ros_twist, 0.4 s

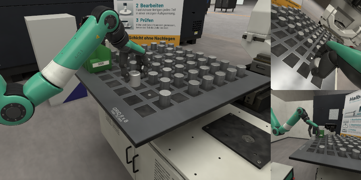R 706 17 124, 0 0 -100, 99 14 0, 40, tips 21 27 153, 30 87 155, 5 90 154. Camera 348 -587 439, 46 75 -48, 85 -53 -2

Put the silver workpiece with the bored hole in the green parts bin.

twist: {linear: {x: 0.001, y: 0.072, z: 0.018}, angular: {x: -0.01, y: -0.01, z: 0.04}}
gripper: {position: 0.026}
thumb: {thumb_x: 0.000, thumb_y: 0.000, thumb_z: 0.000}
index: {index_x: 0.000, index_y: 0.000, index_z: 0.000}
middle: {middle_x: 0.000, middle_y: 0.000, middle_z: 0.000}
